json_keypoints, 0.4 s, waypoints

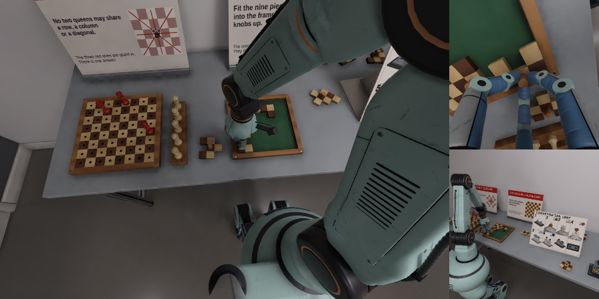R 286 133 43, -4 -3 -100, -56 83 0, 9, tips 0 -15 147, 11 6 147, -9 5 146. Base. Head -5 69. Camera 29 205 627, 36 -3 -93, -9 -100 0
{"arm": {"points": [290.8, 135.9, 163.3, 294.3, 120.4, 43.4, 277.9, 144.9, 43.4], "thumb": [0.0, -15.1, 146.8], "index": [10.7, 6.3, 147.1], "middle": [-9.3, 5.3, 146.4]}, "base": [0.0, 0.0, 0.000], "head": [-0.089, 1.200]}

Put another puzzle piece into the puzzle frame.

{"arm": {"points": [291.1, 136.9, 158.1, 292.1, 125.3, 38.3, 280.9, 141.9, 38.2], "thumb": [1.0, -4.1, 141.8], "index": [2.5, -3.5, 141.0], "middle": [-4.9, 1.3, 143.9]}, "base": [-0.5, 0.0, 0.000]}
